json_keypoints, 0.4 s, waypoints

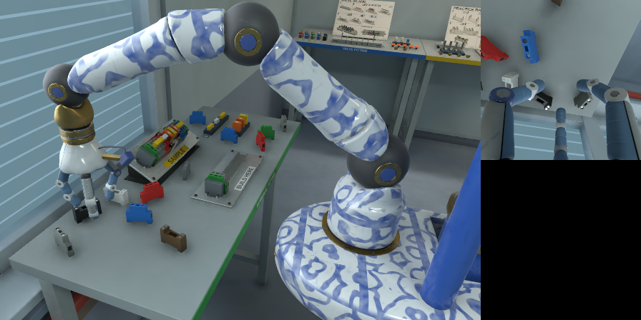R 610 119 89, -1 -1 -100, 42 91 -2, 57, tips 0 -37 146, 32 18 147, -32 18 147. Base. Camera 185 648 551, 19 -85 -49, -97 -23 4
{"arm": {"points": [611.4, 120.4, 208.7, 594.2, 83.5, 89.4, 626.8, 153.8, 88.1], "thumb": [0.0, -37.1, 146.3], "index": [31.6, 18.3, 146.6], "middle": [-31.6, 18.4, 146.8]}, "base": [0.0, 0.0, 0.000]}

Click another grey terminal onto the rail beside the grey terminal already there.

{"arm": {"points": [644.6, 162.9, 196.1, 627.0, 128.5, 76.1, 663.1, 196.8, 76.1], "thumb": [0.0, -37.3, 146.2], "index": [31.4, 18.3, 146.6], "middle": [-31.4, 18.3, 146.8]}, "base": [0.1, 0.2, 0.000]}
